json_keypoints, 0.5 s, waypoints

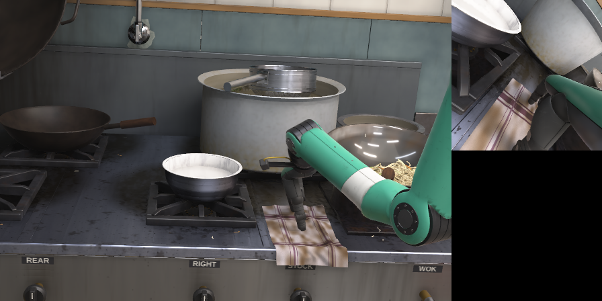R 592 -252 820, -13 -14 -98, 70 -71 0, 65, tips 21 0 154, 21 116 155, 8 55 83. Camera -270 1067 1442, 62 -73 -29, -75 -66 6
{"arm": {"points": [608.1, -235.7, 937.5, 562.3, -221.9, 819.5, 622.2, -282.5, 819.9], "thumb": [20.7, -0.3, 153.8], "index": [21.1, 115.5, 155.4], "middle": [8.5, 54.9, 82.9]}}

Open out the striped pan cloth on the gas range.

{"arm": {"points": [599.5, -226.8, 962.8, 553.2, -213.7, 844.7, 614.2, -275.3, 845.7], "thumb": [21.6, -1.2, 153.9], "index": [21.1, 117.1, 155.0], "middle": [8.5, 54.3, 89.9]}}
